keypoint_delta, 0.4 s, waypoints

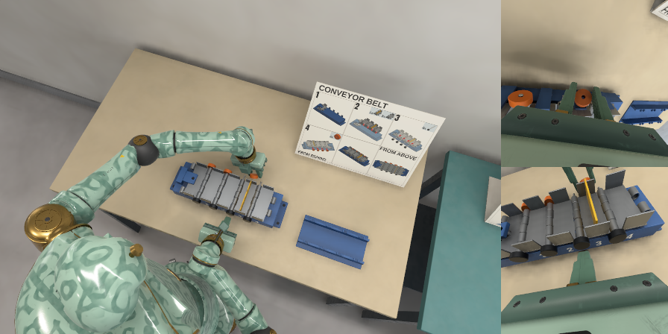R -83 1169 275, 26 65 71, 94 0 -34, 0. L 13 1156 446, 23 96 -14, 91 -26 -31, 29. Base. Camera 1219, 0 93 38, 100 0 0

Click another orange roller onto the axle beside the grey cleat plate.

R502501508500499500500499500 L494515487496502503505499500
